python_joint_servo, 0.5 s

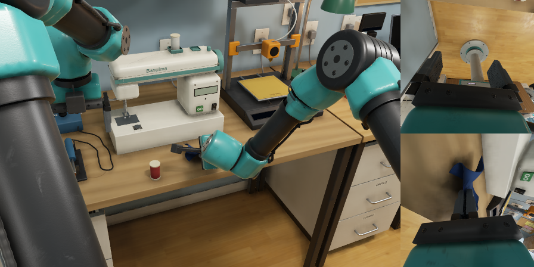R joints -3 63 100 -151 40 55, 779 -79 31, 78 -6 -63, 62 -4 78, 3. L joints -10 28 101 -24 57 24, 609 250 283, 0 0 -100, 0 -100 0, 94. Camera -64 214 699, 79 -26 -56, -29 -96 3
right.servo_j([-0.055, 1.093, 1.746, -2.630, 0.695, 0.961])
right.gripper.move(0.003)
left.servo_j([-0.168, 0.488, 1.766, -0.416, 0.990, 0.417])
left.gripper.move(0.094)

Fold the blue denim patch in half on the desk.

right.servo_j([-0.051, 1.100, 1.764, -2.647, 0.716, 0.979])
right.gripper.move(0.000)
